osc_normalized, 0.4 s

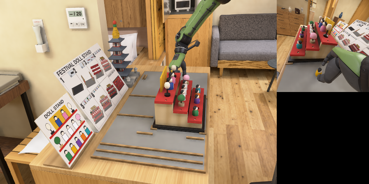R 157 -589 70, 0 25 -97, 100 -2 -1, 20, tips 15 22 124, 15 71 125, 6 44 74, -10 40 66. Base. Camera 1118 81 592, -62 -64 -45, -69 72 -7

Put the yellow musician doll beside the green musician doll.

[0.028, 0.004, -0.071, -0.083, 0.003, -0.027, 0.58, 0.000, 0.000, 0.000, 0.000, 0.000, 0.000, 0.000, 0.000, 0.000, 0.000, 0.000, 0.000, 0.000, 0.000, 0.000]
